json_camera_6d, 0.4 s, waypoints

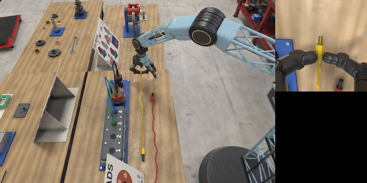R 26 -130 1412, 1 59 81, 100 0 -2, 9, tips 0 -19 159, 30 98 174, 0 13 160, -30 99 174. Camera 1928, -3 -64 -77
{"arm": {"position": [0.026, -0.130, 1.412], "rotation": [0.008, -0.806, 0.592, 1.000, -0.002, -0.016], "gripper": 0.009, "thumb": [0.000, -0.019, 0.159], "index": [0.030, 0.098, 0.174], "middle": [0.000, 0.013, 0.160], "ring": [-0.030, 0.099, 0.174]}}

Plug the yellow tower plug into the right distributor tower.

{"arm": {"position": [0.024, -0.137, 1.378], "rotation": [0.031, -0.671, 0.741, 0.985, 0.147, 0.092], "gripper": 0.000, "thumb": [0.000, -0.005, 0.150], "index": [0.030, 0.096, 0.176], "middle": [0.000, -0.008, 0.148], "ring": [-0.030, 0.095, 0.176]}}
